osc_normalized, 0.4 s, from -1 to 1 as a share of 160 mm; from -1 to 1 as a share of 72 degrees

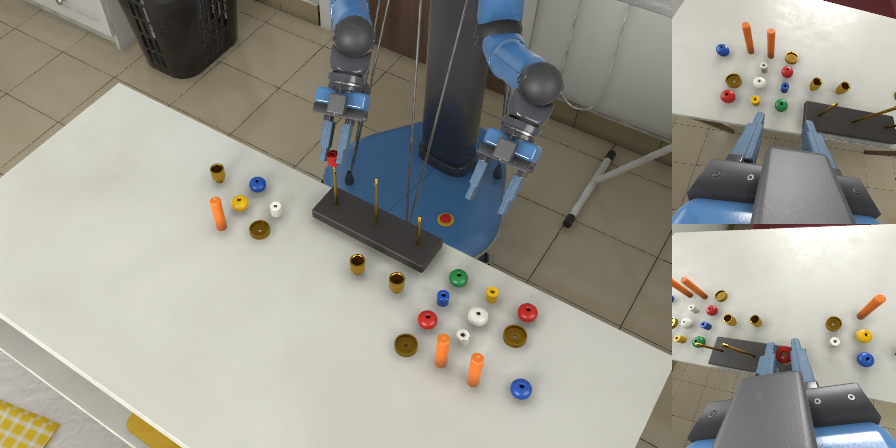R 561 182 166, 64 30 -71, 42 -91 0, 21. L 453 460 149, 70 9 -71, 13 -99 0, 54. Camera 1275 889 1217, -44 -44 -78, -67 74 -4

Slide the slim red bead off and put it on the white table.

[0.120, -0.272, 0.065, 0.000, 0.000, 0.000, 0.61, -0.001, 0.002, 0.000, 0.000, 0.000, 0.000, -0.16]
